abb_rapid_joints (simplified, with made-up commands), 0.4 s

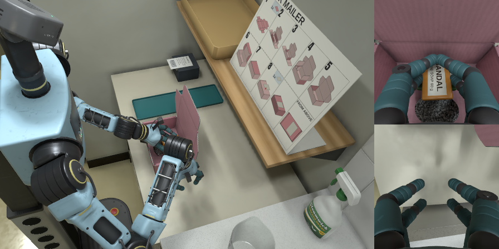R joints 24 33 -37 122 37 -108 45, 420 -158 937, 18 2 -98, 98 7 18, 34, tips 18 -25 131, 19 25 131, -19 25 131, -19 -25 131. L joints -9 17 -44 117 -36 -63 145, 436 72 871, 81 0 -59, 0 -100 0, 0, tips 19 5 130, 19 -5 131, -19 -29 131, -19 29 131. Torso joints 764. Base. Camera 201 -649 1906, 24 58 -78, 95 -32 6
T_ROB_R: MoveAbsJ [24.0,33.2,-36.6,121.7,37.4,-107.8,44.9], v10, fine, tool0;
T_ROB_R: g_MoveTo 34.2;
T_ROB_R: Set_thumb [18.5,-25.4,131.1];
T_ROB_R: Set_index [18.6,25.0,131.2];
T_ROB_R: Set_middle [-18.6,25.1,131.1];
T_ROB_R: Set_ring [-18.6,-24.9,130.7];
T_ROB_L: MoveAbsJ [-8.9,16.8,-44.5,116.7,-36.4,-62.7,144.8], v10, fine, tool0;
T_ROB_L: g_MoveTo 0.0;
T_ROB_L: Set_thumb [18.7,5.4,130.0];
T_ROB_L: Set_index [18.6,-4.9,130.7];
T_ROB_L: Set_middle [-18.6,-29.2,130.8];
T_ROB_L: Set_ring [-18.6,29.2,130.6];
Set_torso [763.7];
Set_base [0.0,0.0,0.0];

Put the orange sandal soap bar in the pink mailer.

T_ROB_R: g_MoveTo 34.7;
T_ROB_R: Set_thumb [18.5,-25.2,131.4];
T_ROB_R: Set_index [18.6,25.6,131.0];
T_ROB_R: Set_middle [-18.6,26.0,130.8];
T_ROB_R: Set_ring [-18.6,-25.3,130.8];
T_ROB_L: g_MoveTo 54.7;
T_ROB_L: Set_thumb [18.7,36.6,130.8];
T_ROB_L: Set_index [18.6,-37.9,131.1];
T_ROB_L: Set_middle [-18.6,-39.5,130.9];
T_ROB_L: Set_ring [-18.6,39.5,130.7];
Set_base [0.1,0.0,0.0];
